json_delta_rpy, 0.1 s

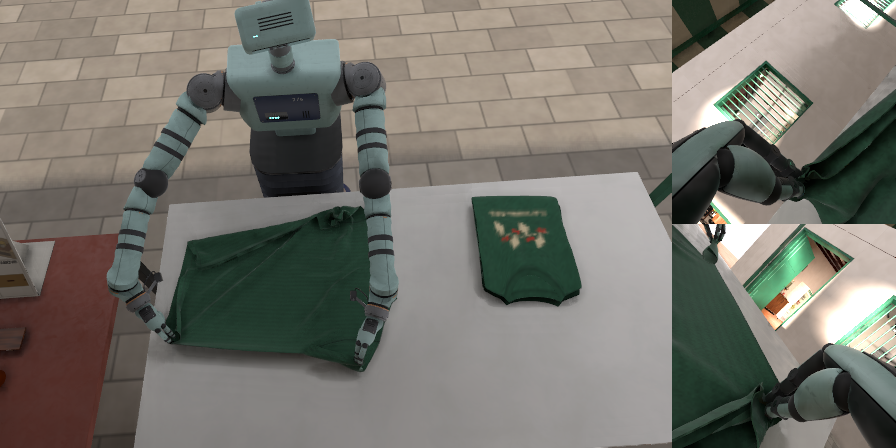R 712 -359 43, 32 24 -92, 76 52 40, 0, tips 12 34 106, 19 41 105, 5 43 106. L 811 164 72, 61 -23 -76, -71 27 -65, 0, tips 12 -31 106, 18 -41 105, 6 -43 107. Base. Camera 1093 134 1284, -50 -1 -87, 5 100 -4

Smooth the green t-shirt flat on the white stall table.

{"right": {"grip": 0.01}, "left": {"rotation": {"roll": -0.1, "pitch": -0.4, "yaw": 0.1}}}
